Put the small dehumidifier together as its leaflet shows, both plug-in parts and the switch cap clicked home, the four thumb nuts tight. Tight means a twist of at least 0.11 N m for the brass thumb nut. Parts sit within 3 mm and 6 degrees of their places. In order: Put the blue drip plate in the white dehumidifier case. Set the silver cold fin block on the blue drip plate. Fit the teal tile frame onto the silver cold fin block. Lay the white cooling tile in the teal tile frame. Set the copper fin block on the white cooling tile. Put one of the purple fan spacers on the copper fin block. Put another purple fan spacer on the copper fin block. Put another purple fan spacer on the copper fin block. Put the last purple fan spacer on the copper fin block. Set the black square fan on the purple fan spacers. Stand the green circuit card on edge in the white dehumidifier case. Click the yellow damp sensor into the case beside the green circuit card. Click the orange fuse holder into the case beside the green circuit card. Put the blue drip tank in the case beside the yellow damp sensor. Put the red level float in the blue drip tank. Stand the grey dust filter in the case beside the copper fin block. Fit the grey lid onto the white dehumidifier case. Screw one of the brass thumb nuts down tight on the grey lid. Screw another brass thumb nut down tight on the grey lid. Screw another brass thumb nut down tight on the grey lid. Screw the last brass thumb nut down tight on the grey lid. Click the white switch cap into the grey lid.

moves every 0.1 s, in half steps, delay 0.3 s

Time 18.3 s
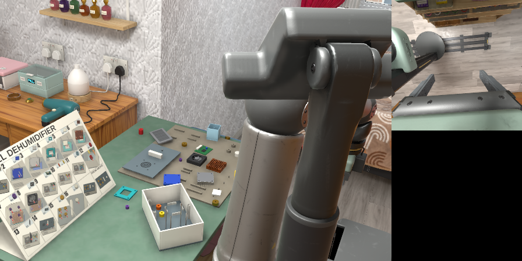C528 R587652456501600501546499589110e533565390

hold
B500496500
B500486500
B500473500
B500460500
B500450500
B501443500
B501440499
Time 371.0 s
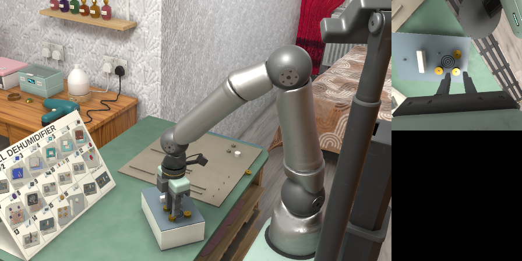C528 R491702498500600499552499414029e554583478

R507500517 B500510500
R508498515 B500509500
R508498515 B500508500
R506500511 B500507500
R504502511 B500506500
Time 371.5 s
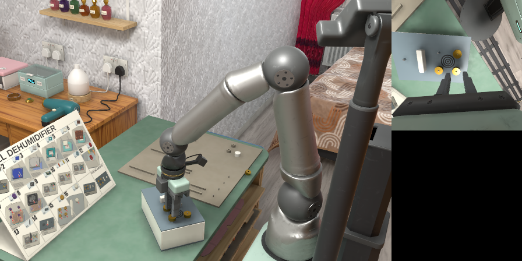C528 R491702498501600499551498414029e552582475

R504500511 B500505500
R503500507 B500504500
R503500505 B500503500
R501500504 B500502500
hold
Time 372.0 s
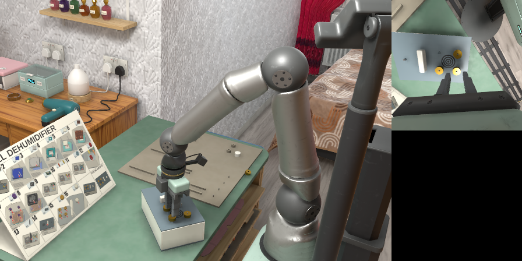C528 R491702498501600499551499414029e551582473

hold
hold
R507486519502484502500
R518474541502468502509
R533480566503454505500
R542496585505444505500
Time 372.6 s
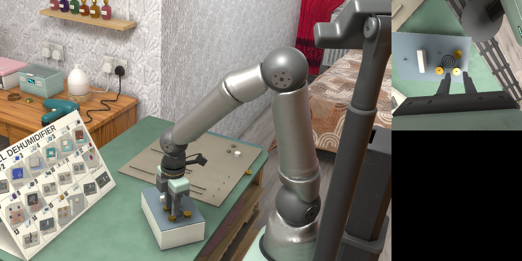C528 R491702498501600499551499414029e551582472

R548506594506440503500
R552512595508438503500
R557514594508438503500
R561516590508438503500
R566518585510438503500
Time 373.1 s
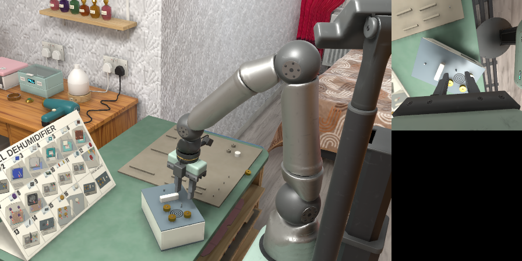C528 R500699517497600501584504445038e559580480

R571518581512438502500
R574516576512438502500
R574516572512440502500
R574516574512440500500
R572516576512440498500
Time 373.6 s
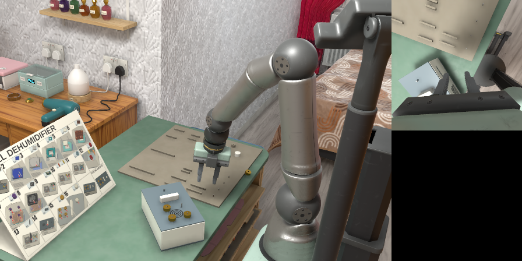C528 R518704541491599506600509502038e558581485

R569518579514440500500
R568518585514438500500
R565518589514438498500
R562518588516440498500
R560520586516442498500e504528578
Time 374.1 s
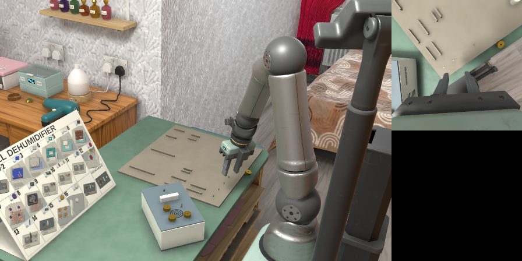C528 R538708562485598510582507556038e554583497

R558522582516444498500e511530576
R543524563514454498500
R528520541510468500500
R513514520506480499500
R507512509504490499500
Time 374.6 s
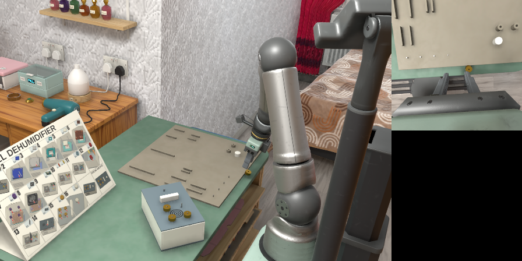C528 R555714585479597514539495592038e555590519

hold
hold
hold
hold
hold
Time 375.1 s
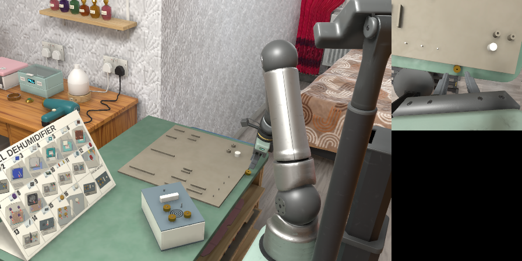C528 R559718591478596515522490597038e558594526

R495516503500498502500
R491532507
R491540509498498500500
R491538507
R493530505
R496518501
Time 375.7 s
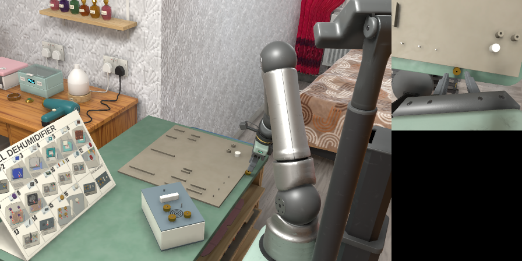C528 R558722592477596515522490597038e558595529

R498512500
R498510500
hold
hold
R500500500500500500474
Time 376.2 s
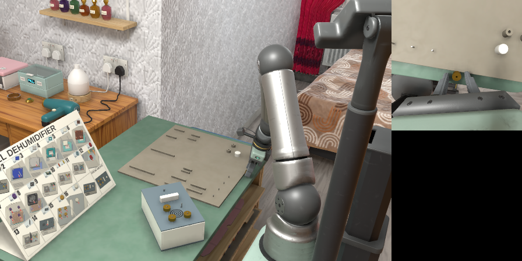C528 R557729593477596514521490597038e557599534

hold
hold
hold
hold
hold
